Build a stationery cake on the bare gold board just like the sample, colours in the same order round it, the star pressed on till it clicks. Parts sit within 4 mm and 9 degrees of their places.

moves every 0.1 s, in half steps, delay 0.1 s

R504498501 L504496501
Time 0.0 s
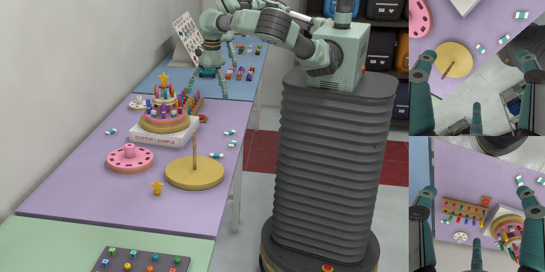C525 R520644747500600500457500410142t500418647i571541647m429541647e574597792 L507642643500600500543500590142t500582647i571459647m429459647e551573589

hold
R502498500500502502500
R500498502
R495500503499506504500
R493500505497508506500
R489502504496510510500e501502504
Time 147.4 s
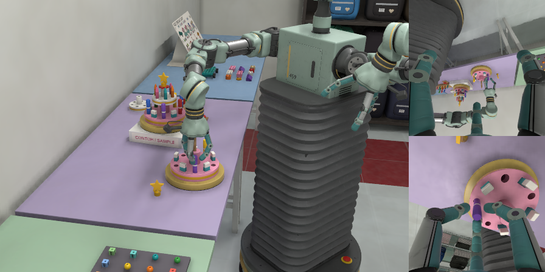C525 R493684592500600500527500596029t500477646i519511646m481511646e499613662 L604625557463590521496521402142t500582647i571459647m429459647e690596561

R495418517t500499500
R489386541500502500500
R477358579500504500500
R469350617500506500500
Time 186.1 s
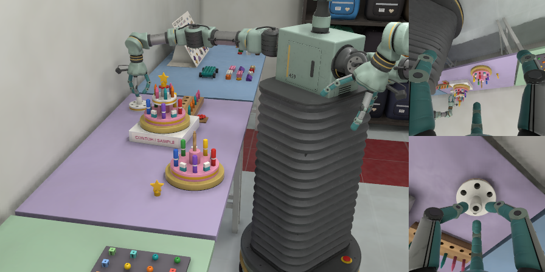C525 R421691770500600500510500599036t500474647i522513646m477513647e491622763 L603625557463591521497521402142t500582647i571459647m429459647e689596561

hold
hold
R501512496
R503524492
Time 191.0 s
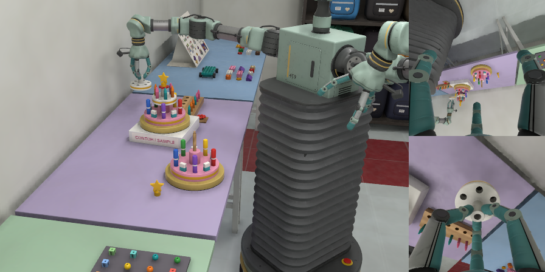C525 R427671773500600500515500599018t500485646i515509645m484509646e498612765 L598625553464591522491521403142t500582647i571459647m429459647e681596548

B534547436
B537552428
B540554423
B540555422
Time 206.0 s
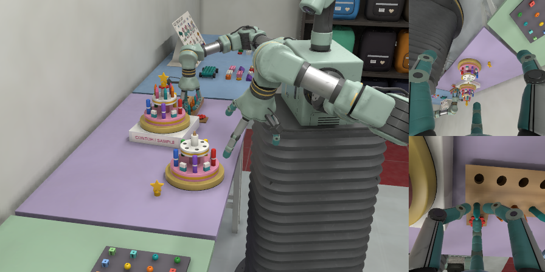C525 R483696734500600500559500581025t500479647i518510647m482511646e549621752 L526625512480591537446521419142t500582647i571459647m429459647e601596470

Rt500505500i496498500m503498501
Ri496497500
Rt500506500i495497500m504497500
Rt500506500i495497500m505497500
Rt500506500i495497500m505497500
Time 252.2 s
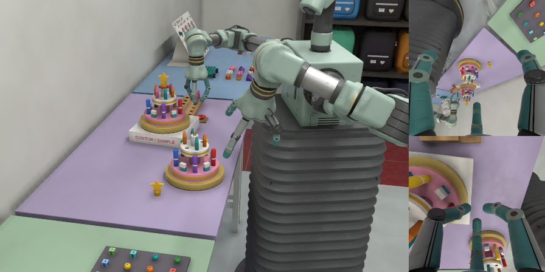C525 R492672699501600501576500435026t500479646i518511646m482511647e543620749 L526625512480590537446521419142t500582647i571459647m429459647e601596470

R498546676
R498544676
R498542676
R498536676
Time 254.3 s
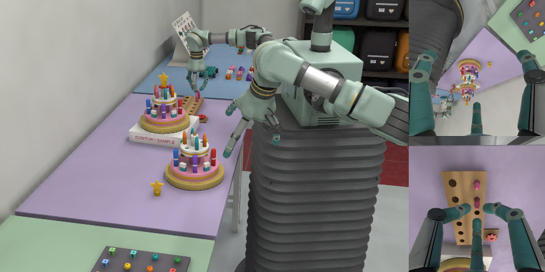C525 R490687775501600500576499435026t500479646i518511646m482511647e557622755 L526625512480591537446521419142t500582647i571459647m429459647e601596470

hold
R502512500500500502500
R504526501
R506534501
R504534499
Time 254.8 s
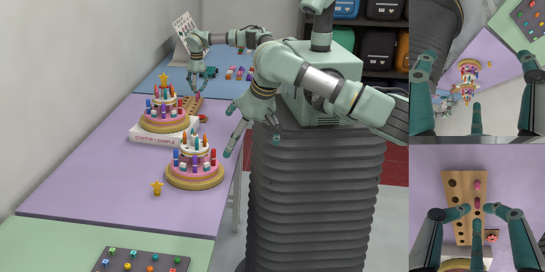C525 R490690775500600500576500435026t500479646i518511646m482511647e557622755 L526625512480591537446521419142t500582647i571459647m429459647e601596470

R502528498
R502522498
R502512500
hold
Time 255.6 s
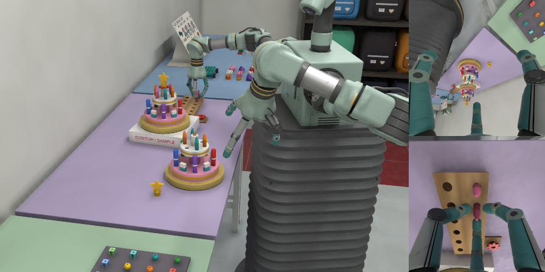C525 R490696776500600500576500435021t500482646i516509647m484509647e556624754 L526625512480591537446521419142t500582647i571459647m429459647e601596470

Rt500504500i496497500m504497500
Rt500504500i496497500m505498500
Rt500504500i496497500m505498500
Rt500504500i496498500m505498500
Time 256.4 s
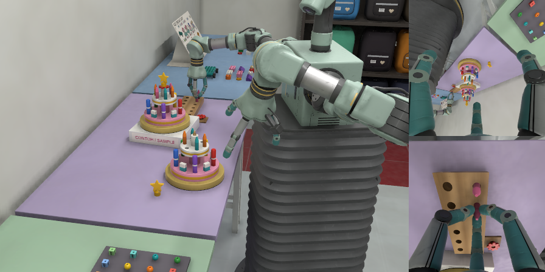C525 R490696776500600500576500435008t500488646i511506646m490506646e556624754 L526625512480591537446521419142t500582647i571459647m429459647e601596470

hold
hold
R502482498
R502464498
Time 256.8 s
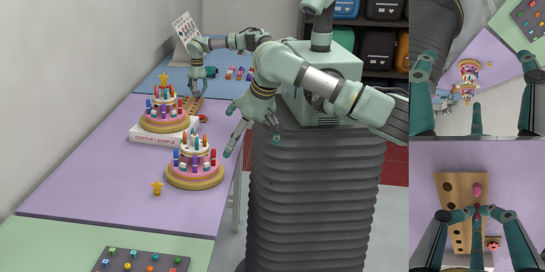C525 R490695775500600500576500435008t500488646i510506646m490506646e556623754 L526625512480591537446521419142t500582647i571459647m429459647e601596470

R501430494
R501402482500502500500
R500378449500508500500
R500366413500516500500
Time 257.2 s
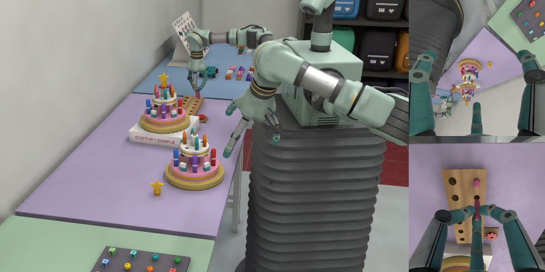C525 R490679771500600500574500433007t500488646i510506646m490506646e558620755 L526625513480591537446521419142t500582647i571459647m429459647e601596470

R500362372500522500500
R499362344500526500500
R497378327500530500500e467480489
R498402321500532500500e450480482
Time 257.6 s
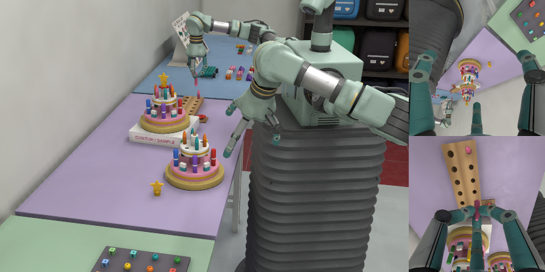C525 R489657746499600500563501422007t500488646i511505646m490506646e558616755 L526625512480591537446521419142t500582647i571459647m429459647e601596470

R497436319498532498500
R498466319498532498500
R498486319498530498500
R498496319498530500500
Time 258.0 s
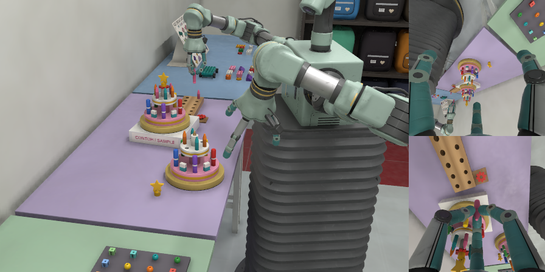C525 R489651720499600501550501413007t500488646i511505646m491506646e547615751 L526625512480591537446521419142t500582647i571459647m429459647e601596470

R499500318498530500500e395506445
R498498319498532500500e385506431
R498498319498532500500e383496419
R498498321498532500500e380498404
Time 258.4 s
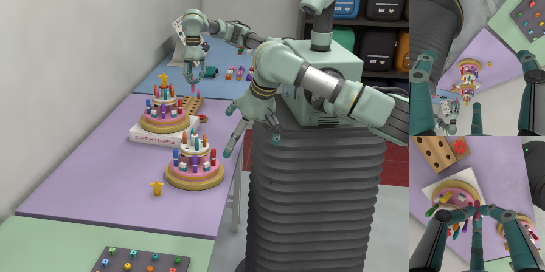C525 R488651685499600501531501405007t500488646i511505646m491506646e529616741 L526625512480591537446521419142t500582647i571459647m429459647e601596470

R498498321498530500500e383498394
R500498324498532500500m515489489e384500374
R500498322498532500500e394492366
R500498324498532500500e403496357
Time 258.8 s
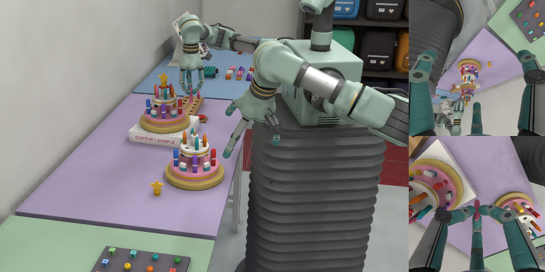C525 R487651655500600501514501401007t500488646i511505646m491506646e509615721 L526625512480591537446521419142t500582647i571459647m429459647e601596470

R498496323498532500500e415492349
R498496323498532502500e427492338
R498498323498530502500i483493490m515489490e440494332
R499500328498530502500e455498337
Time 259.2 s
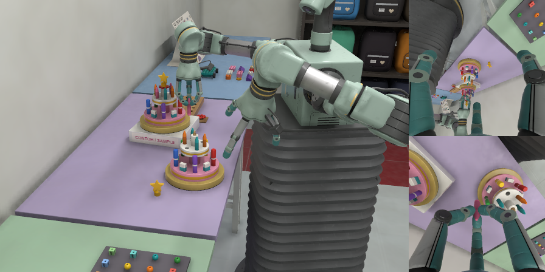C525 R486651629500600501498501400007t500488646i511505646m491506646e496613695 L526625512480591537446521419142t500582647i571459647m429459647e601596470

R501500344498528502500e469504349
R500506370498524502500
R500528413498516500500
R500554451
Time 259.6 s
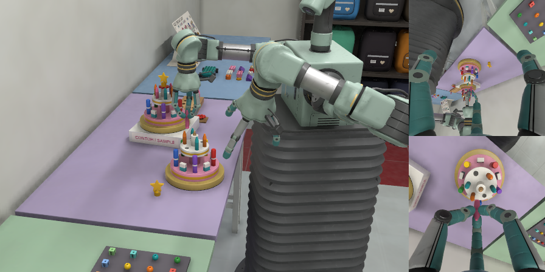C525 R486654604500600501482501402007t500488646i510505646m490506646e492614672 L526625512480590537446521419142t500582647i571459647m429459647e601596470

R501566482498504500500
R503560496
R502538502
hold
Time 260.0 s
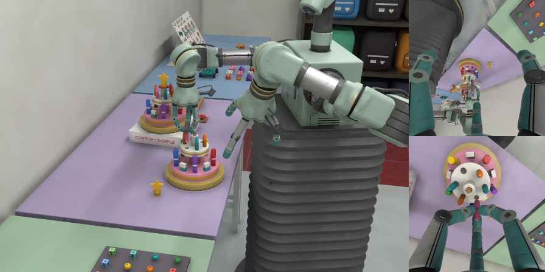C525 R486663602500600500481500402007t500488646i510505646m490506646e492622670 L526625512480591537446521419142t500582647i571459647m429459647e601596470

R502504502
hold
hold
hold
hold
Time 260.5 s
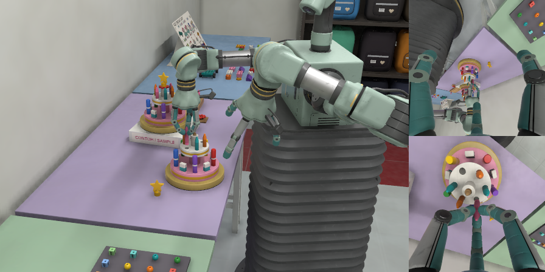C525 R486664602500600500482500402007t500488646i510505646m490506646e492622670 L526625512480590537446521419142t500582647i571459647m429459647e601596470

Rt500513493i483494491m515488490
R503496505
hold
hold
R501498504
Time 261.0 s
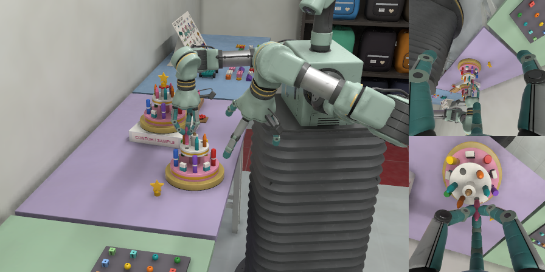C525 R486664603500600500482500402007t500488646i510505646m490505646e492622671 L526625512480590537446521419142t500582647i571459647m429459647e601596470

hold
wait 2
R502506500502500502500
R502512500
R502518500
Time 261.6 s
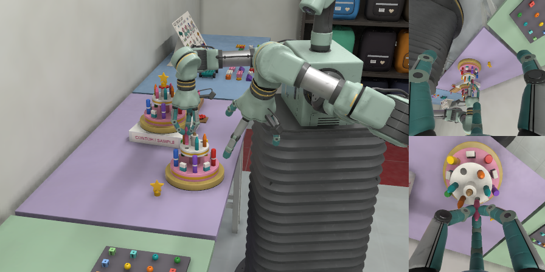C525 R486665602499600501482500402007t500488646i510505646m490505646e492623670 L526625512480590537446521419142t500582647i571459647m429459647e601596470

R502520500
R502522502
R502524502
R502522502
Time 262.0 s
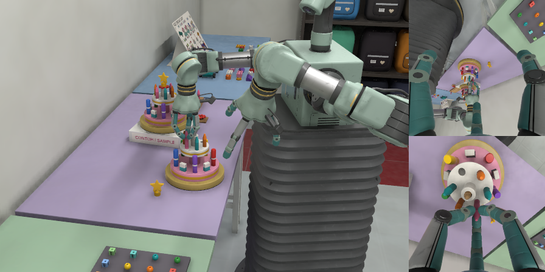C525 R486669602499600501482500402007t500488646i510505646m490505646e492626670 L526625512480590537446521419142t500582647i571459647m429459647e601596470

R502520502
R502514502
hold
hold
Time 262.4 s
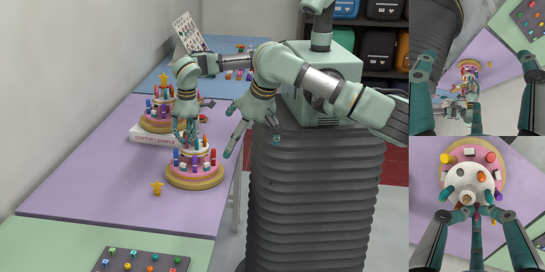C525 R485672602499600501482500402007t500488646i510505646m490505646e492628671 L526625512480590537446521419142t500582647i571459647m429459647e601596470

hold
Rt500507497i492497496m508494495
Rt500501500i499500500m501500500
Rt500498500i501501500m499501500
Rt500497500i502501500m498501500
Rt500497499i502501499m498501499
hold
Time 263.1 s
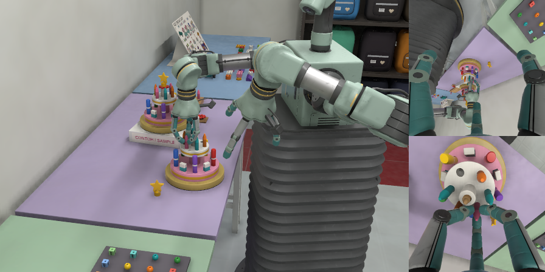C525 R485672602499600501482500402012t500485646i512507646m488507647e492628671 L526625512480590537446521419142t500582647i571459647m429459647e601596470

Rt500499500i502501500m497501500
Ri502501501
R504486503t500499501i502501501
R504468503
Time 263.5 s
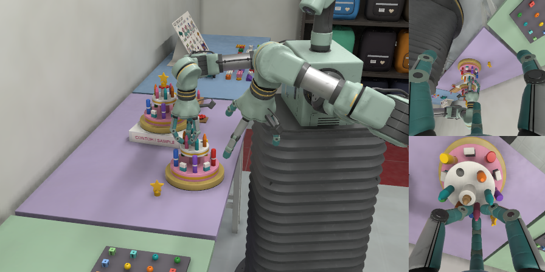C525 R486671602499600501482500402018t500483646i514508646m485508646e492628671 L526625512480590537446521419142t500582647i571459647m429459647e601596470

R501446504t500496500i504503500m497503500
R501430506t500496500
R502434525500496500500i503502500
R505456558500492500500
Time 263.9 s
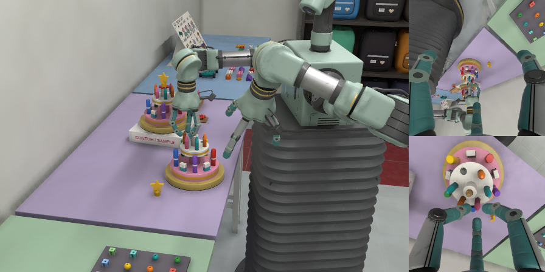C525 R486661604499600501483500402025t500479646i518510646m482511646e492620671 L526625512480590537446521419142t500582647i571459647m429459647e601596470

R506480602500486500500
R508494643500480500500
R507496671500478500500
R509498684500476500500
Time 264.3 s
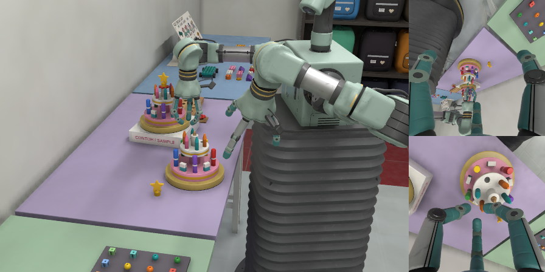C525 R486660627498600500493500400026t500479646i518511646m482511646e495619691 L526625512480590537446521419142t500582647i571459647m429459647e601596470

R509500686500476500500
R509506684500474500500
R509510684502474498500
R509516684502474498500
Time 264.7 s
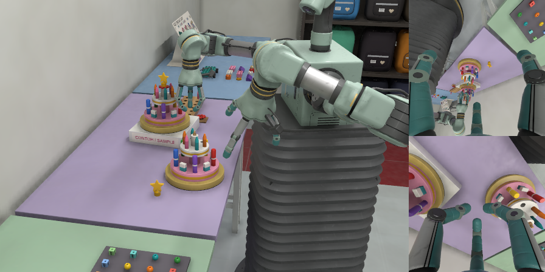C525 R487661654498600500506500400026t500479646i518511646m482511646e508618720 L526625512480590537446521419142t500582647i571459647m429459647e601597470

R509522686502476498500
R509530686500476500500
R509536686500476500500
R509542686500474500500
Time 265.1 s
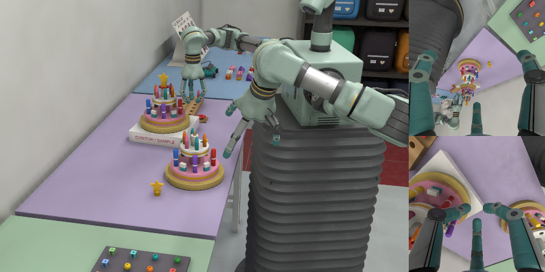C525 R489666689499600499522500403026t500479646i518511646m482511646e530618742 L526625512480590538446521419142t500582647i571459647m429459647e601597470

R509544686502474500500
R509548686502474500500
R509548684502476500500
R509550684502476500500
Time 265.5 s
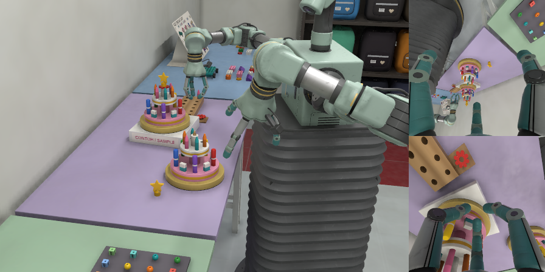C525 R490675720499600499536499407026t500479646i518511646m482511646e551619753 L526625512480590537446521419142t500582647i571459647m429459647e601596470

R509546684502474500500
R509544684502474500500
R509540684502474500500
R507534683502474500500
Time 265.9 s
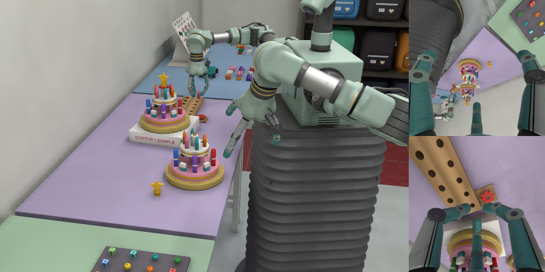C525 R491682748500600499548499412026t500479646i518511646m482511646e561619756 L526625512480590537446521419142t500582647i571459647m429459647e601596470

R507528681502474500500
R506522675502476500500
R507516649502480502500
R506510612502484502500
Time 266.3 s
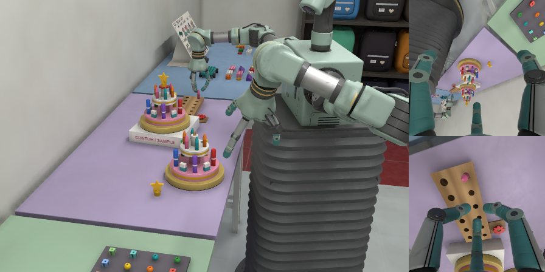C525 R492687780500600499560499420026t500479646i518511646m482511646e558620755 L526625513480591537446521419142t500582647i571459647m429459647e601596470

R503504567
R501500533502494500500
hold
hold
